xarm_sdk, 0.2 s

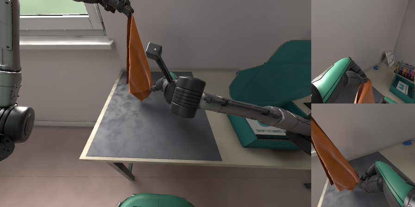R 509 32 132, 39 63 -67, 85 -53 0, 0, tips 15 38 126, 17 51 126, 6 43 72, -10 40 64, -21 39 57. L 560 100 349, -13 -78 -61, -87 39 -31, 0, tips 13 -43 125, 17 -51 126, 7 -45 63, -10 -43 56, -22 -41 51. Base. Head 3 34. Camera 191 5 394, 67 5 -74, 6 -100 -1
right.set_servo_cartesian([509.2, 32.5, 132.0, 179.8, -47.6, 58.1])
right.set_gripper_position(0)
right.move_thumb(15.1, 38.0, 125.7)
right.move_index(17.1, 51.2, 125.6)
right.move_middle(6.3, 43.3, 71.6)
right.move_ring(-9.7, 40.2, 63.6)
right.move_little(-20.8, 39.0, 57.3)
left.set_servo_cartesian([560.1, 100.5, 349.5, -153.3, -46.6, -134.2])
left.set_gripper_position(0)
left.move_thumb(13.4, -42.9, 125.2)
left.move_index(16.6, -51.4, 125.6)
left.move_middle(6.5, -44.8, 63.0)
left.move_ring(-10.1, -42.6, 56.1)
left.move_little(-21.6, -41.4, 51.1)
base.move(0.0, 0.0, 0.0)
head.move(3.3, 34.0)

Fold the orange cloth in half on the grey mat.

right.move_thumb(17.7, 69.3, 111.9)
right.move_index(21.6, 23.5, 111.5)
right.move_middle(6.3, 43.3, 69.2)
right.move_ring(-9.7, 40.2, 60.6)
right.move_little(-20.2, 40.0, 55.2)
left.set_servo_cartesian([560.0, 100.4, 349.8, -153.3, -46.6, -134.2])
left.move_thumb(18.6, -71.4, 112.9)
left.move_index(22.5, -23.1, 111.3)
left.move_middle(6.5, -44.9, 63.0)
left.move_ring(-10.3, -42.8, 55.9)
left.move_little(-20.9, -40.6, 51.7)
head.move(3.4, 34.0)
